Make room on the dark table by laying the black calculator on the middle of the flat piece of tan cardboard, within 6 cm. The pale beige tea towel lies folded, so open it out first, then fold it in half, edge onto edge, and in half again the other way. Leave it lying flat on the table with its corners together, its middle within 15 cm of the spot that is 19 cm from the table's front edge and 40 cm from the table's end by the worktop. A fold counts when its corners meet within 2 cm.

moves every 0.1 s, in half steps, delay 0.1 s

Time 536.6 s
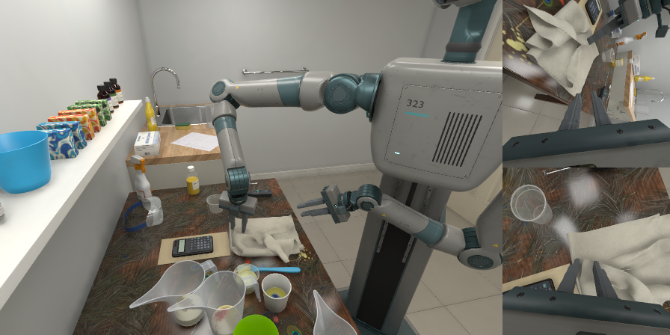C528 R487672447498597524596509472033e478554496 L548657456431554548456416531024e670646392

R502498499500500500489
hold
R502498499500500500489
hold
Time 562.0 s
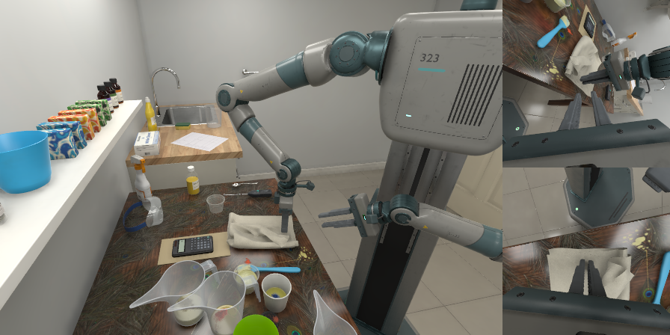C528 R533677449500600500483500401008e484555492 L563651433430553548466417544024e685621362

R503508513
R503508513503500500495
hold
hold
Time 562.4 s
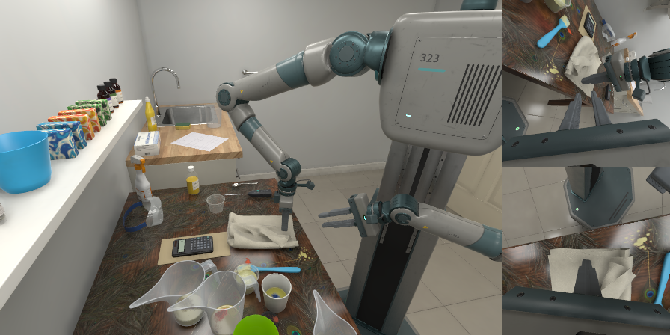C528 R533677450501600499483500401000e484555493 L563651433430553548466417544024e685621362

hold
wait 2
R500490506501500502500
R497472505501500502522
R487458498501496502500
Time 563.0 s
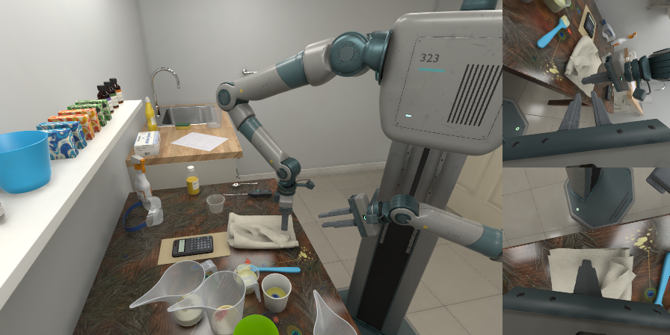C528 R533676451500600500483500401000e484554493 L563651433430553548466417544024e685621362

R478452490501492502538
R469454485501490502500
R465458483500490500500
R474470488500492500500
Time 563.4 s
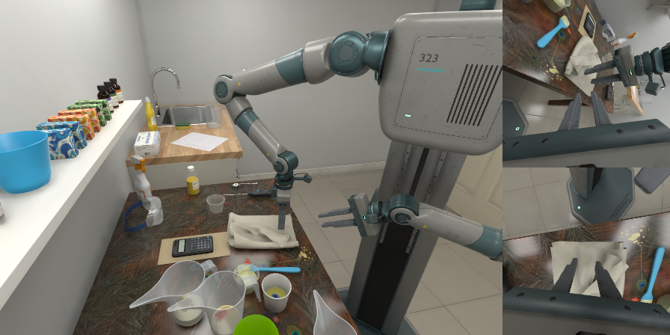C528 R529668449500600501488501401044e482548494 L563651433430553548466417544024e685621362

hold
hold
hold
R520508493498498501500
R538518489498496501500
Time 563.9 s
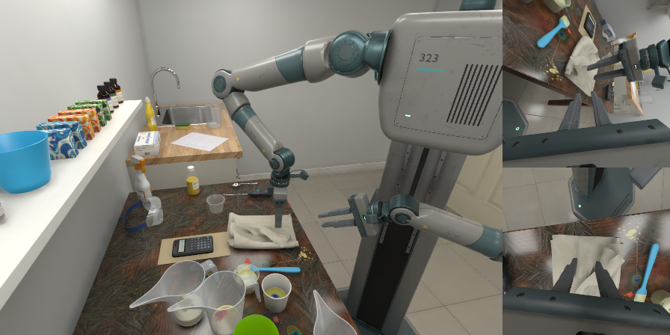C528 R526666448500600501490501400044e481544494 L563651433430553548466417544024e685621362

R552526485
R551526486500496500500e509558477
R541528486500496500500e509552479
R528528490
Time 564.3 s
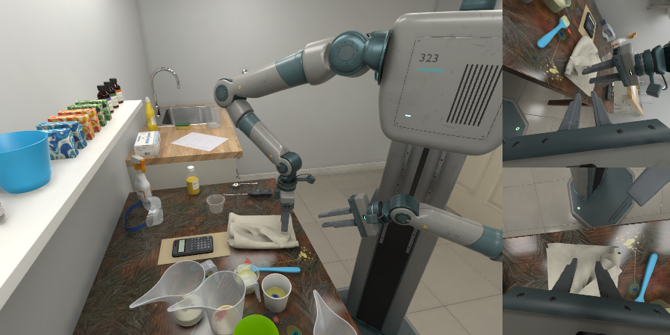C528 R532669446500600500492500400044e482553492 L563651433430553548466417544024e685621362

R517530496
R510528499
R506518500
R503508500500500500492
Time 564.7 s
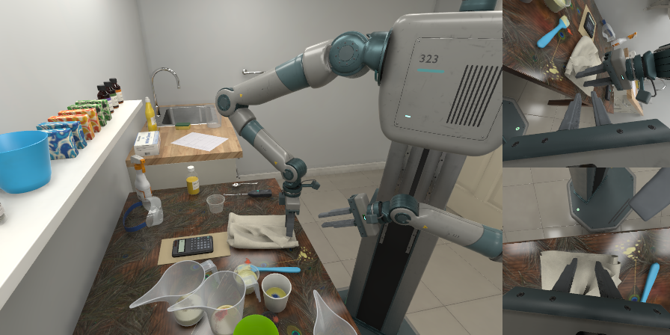C528 R536675444500600500494500400044e484559489 L563651433430553548466417544024e685622362

R503502503
R502500506500500500490
R503498510500500500493
R502498512500500500490
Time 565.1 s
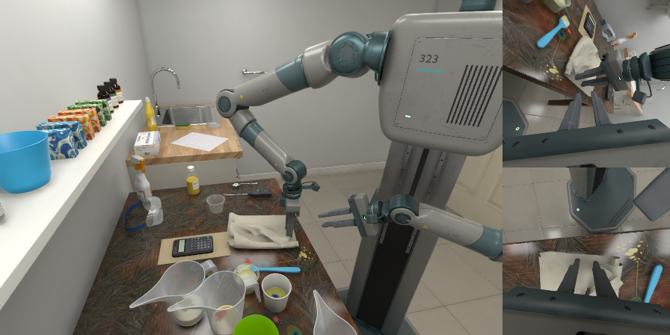C528 R537676445500600500494500400032e484560489 L563651433430553548466417544024e685622362

R503498510
R502498509500500500492
R502498509
R503498510500500500495
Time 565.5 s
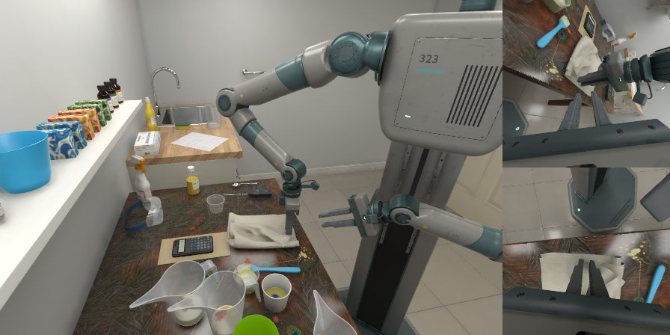C528 R537676447500600500494500400014e484559490 L563651433430553548466417544024e685622362

R502500512
R502500512500500500495
R502500512
R503498510
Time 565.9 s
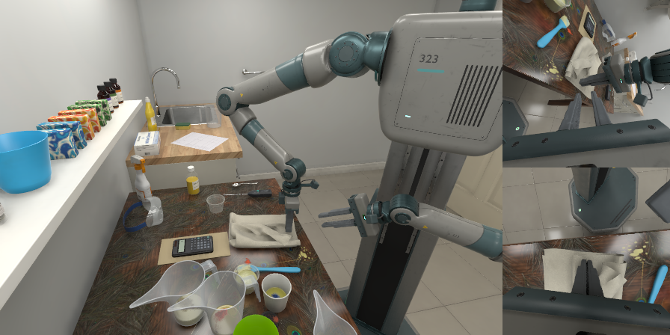C528 R537676448500600500494500400002e484558491 L563651433430553548466417544024e685622362

hold
hold
hold
hold
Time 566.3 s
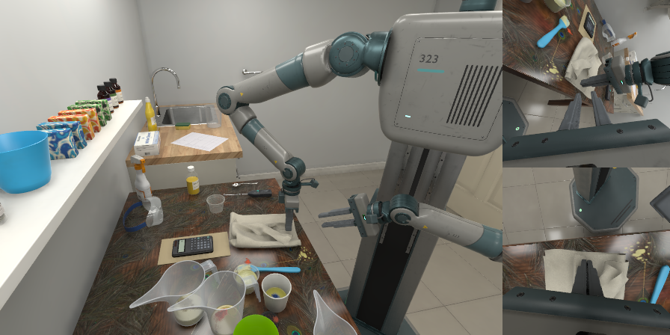C528 R537676450500600500494500400002e484557492 L563651433430553548466417544024e685622362

hold
R501488502488498502500
R501476504476496499500
R502466509467494499500
R502464509466494497500
R505474506
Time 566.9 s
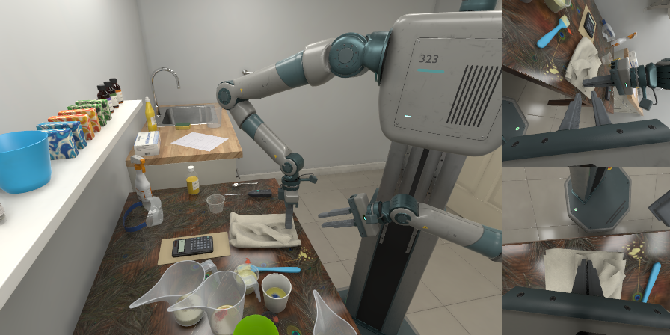C528 R537674450500600492495492400002e484552496 L563651433430553548466417544024e685622362

R503486503489498499500
hold
hold
hold
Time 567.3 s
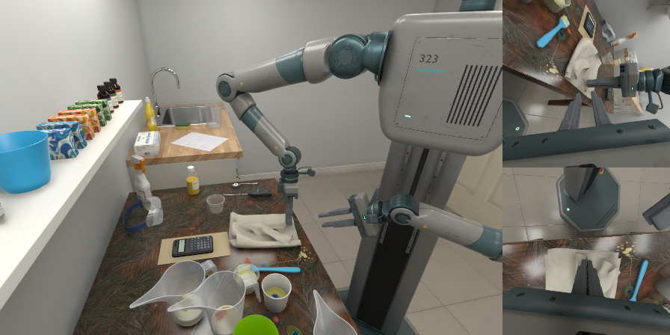C528 R537670451502598479497479402002e484546499 L563651433430553548466417544024e685622362

R503498500
hold
R501494504492500499500
R498488513479498497500
R495482522469496495500
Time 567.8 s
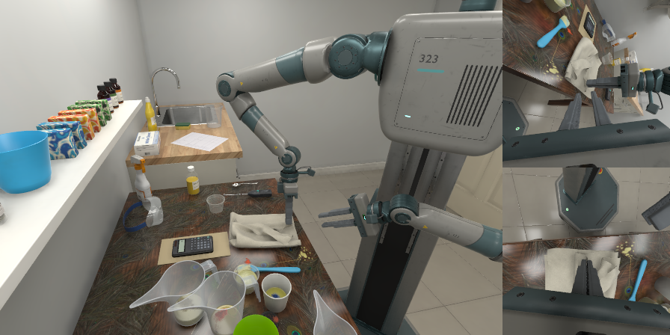C528 R537670451502597477497477403002e484546499 L563651433430553548466417544024e685622362

R498482528465494493500
R499484530465494493500
R502488530467494491500
R502490530468494493500
